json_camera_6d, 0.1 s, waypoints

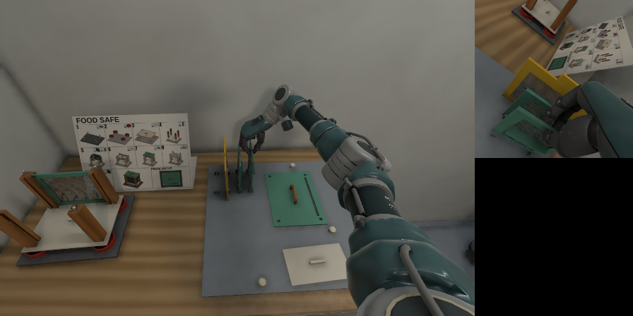R 51 -26 811, 0 72 69, -100 4 -4, 1, tips 15 39 124, 24 54 125, 6 55 125, -10 42 56, -22 42 51. Base. Head -28 44. Camera 725, 0 -72 -69
{"arm": {"position": [0.051, -0.026, 0.811], "rotation": [0.051, 0.693, -0.720, -0.999, 0.035, -0.036], "gripper": 0.001, "thumb": [0.015, 0.039, 0.124], "index": [0.024, 0.054, 0.125], "middle": [0.006, 0.055, 0.125], "ring": [-0.010, 0.042, 0.056], "little": [-0.022, 0.042, 0.051]}, "base": [0.000, 0.000, 0.000], "head": [-0.491, 0.759]}

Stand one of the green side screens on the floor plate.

{"arm": {"position": [0.052, -0.037, 0.802], "rotation": [0.049, 0.693, -0.720, -0.999, 0.035, -0.034], "gripper": 0.000, "thumb": [0.017, 0.056, 0.118], "index": [0.022, 0.046, 0.122], "middle": [0.006, 0.047, 0.121], "ring": [-0.011, 0.044, 0.055], "little": [-0.021, 0.042, 0.050]}, "base": [0.000, 0.000, 0.000], "head": [-0.481, 0.760]}
